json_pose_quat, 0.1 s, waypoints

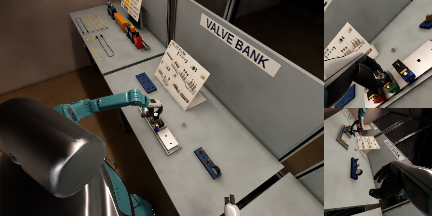R 480 -259 173, 50 18 -85, 45 78 44, 30, tips 15 24 125, 24 69 125, 6 69 125. L 458 333 108, -1 1 -100, -100 -3 1, 17, tips 16 -30 124, 24 -63 125, 6 -63 124. Base. Camera 182 -229 977, 30 53 -79, 87 -49 0
{"right": {"position": [0.480, -0.259, 0.173], "rotation": [0.221, 0.285, 0.917, 0.169], "gripper": 0.030, "thumb": [0.015, 0.024, 0.125], "index": [0.024, 0.069, 0.125], "middle": [0.006, 0.069, 0.125]}, "left": {"position": [0.458, 0.333, 0.108], "rotation": [0.000, 0.719, -0.695, -0.005], "gripper": 0.017, "thumb": [0.016, -0.030, 0.124], "index": [0.024, -0.063, 0.125], "middle": [0.006, -0.063, 0.124]}, "base": [0.000, 0.000, 0.000]}

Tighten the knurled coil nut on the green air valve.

{"right": {"position": [0.481, -0.260, 0.172], "rotation": [0.216, 0.288, 0.918, 0.167], "gripper": 0.031, "thumb": [0.015, 0.024, 0.124], "index": [0.024, 0.069, 0.126]}, "left": {"position": [0.458, 0.332, 0.108], "rotation": [0.002, 0.449, -0.894, -0.001], "gripper": 0.002, "thumb": [0.017, -0.041, 0.121], "index": [0.023, -0.056, 0.124], "middle": [0.007, -0.059, 0.123]}}
